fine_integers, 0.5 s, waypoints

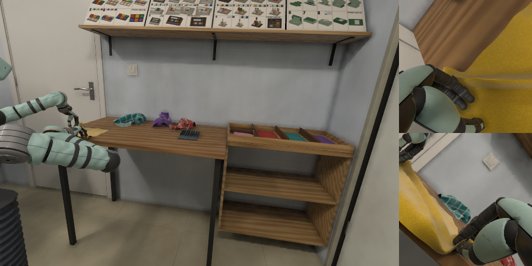R 596 -111 811, 66 0 -75, 75 0 66, 0, tips 8 37 102, 16 41 105, 3 46 105. L 757 85 815, -14 1 -99, -99 1 14, 22, tips 12 -22 104, 18 -57 105, 3 -57 105. Base. Camera -320 -871 1158, 95 13 -27, 15 -99 6
59566,-11147,81135,18021,18052,6772,0,831,3713,10236,1565,4143,10467,341,4586,10489,75691,8485,81515,21423,-21565,-1590,2195,1213,-2221,10433,1766,-5669,10548,328,-5684,10510,0,0,0

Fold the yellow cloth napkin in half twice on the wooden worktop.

59671,-11054,81129,18021,18058,6754,0,1522,5105,9597,1620,3135,9948,382,3968,10198,76057,8742,81315,21506,-21606,-1495,2236,1224,-2200,10436,1775,-5851,10543,331,-5666,10521,-27,1,0
